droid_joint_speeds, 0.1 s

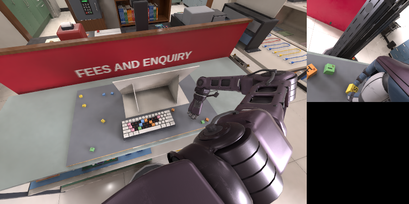R joints 26 84 -65 86 118 -76 -137, 245 -417 35, 0 0 -100, -56 83 0, 5, tips 13 26 105, 13 50 105, 5 37 62, -8 34 55, -18 33 49. Torso joints 664. Base. Head -34 54. Camera 111 -44 625, 49 -32 -81, -55 -83 0

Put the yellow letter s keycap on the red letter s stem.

[0.09, 0.27, 0.13, 0.53, 0.19, 0.11, 0.64, 1.00, 0.000, 0.000, 0.000, 0.000, 0.000, 0.000, 0.000, 0.000, 0.000, 0.000, 0.000, 0.000, 0.000, 0.000, 0.000, -0.001, 0.000, 0.000, 0.00, 0.00, 0.00]
